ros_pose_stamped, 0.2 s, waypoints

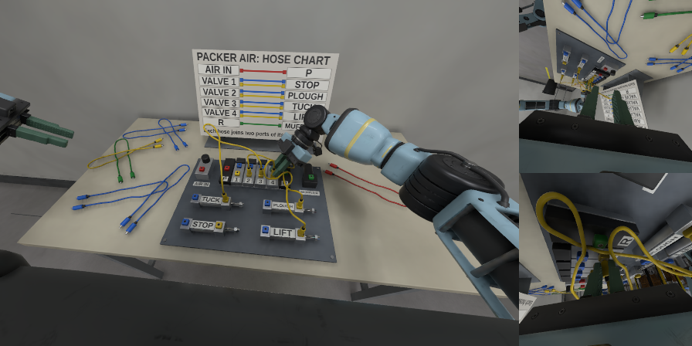R 565 -9 74, -32 55 -77, -87 -50 0, 12. L 468 516 253, 25 -70 -67, 94 34 0, 25. Base. Head 5 50. Camera 174 7 522, 64 6 -76, 9 -100 0
right_pose: {position: {x: 0.5648, y: -0.0091, z: 0.0737}, orientation: {x: -0.813, y: 0.472, z: 0.295, w: 0.170}}
right_gripper: {position: 0.0121}
left_pose: {position: {x: 0.4684, y: 0.5159, z: 0.2526}, orientation: {x: 0.527, y: 0.746, z: -0.234, w: 0.333}}
left_gripper: {position: 0.0252}
base: {forward: 0.0000, left: 0.0000, turn_left: 0.000}
head: {pan: 0.094, tilt: 0.870}

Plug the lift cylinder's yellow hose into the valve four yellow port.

right_pose: {position: {x: 0.5639, y: -0.0091, z: 0.0587}, orientation: {x: -0.814, y: 0.473, z: 0.293, w: 0.166}}
right_gripper: {position: 0.0000}
left_pose: {position: {x: 0.4690, y: 0.5160, z: 0.2523}, orientation: {x: 0.527, y: 0.746, z: -0.234, w: 0.333}}
